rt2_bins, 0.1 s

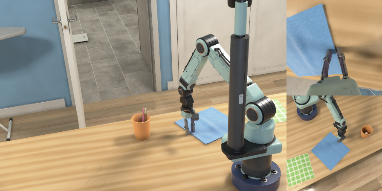R 359 127 18, 3 -9 -100, -34 94 -10, 17. Camera -1066 574 993, 87 -16 -47, -21 -97 -7

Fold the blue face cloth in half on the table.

0 129 127 128 128 127 128 228
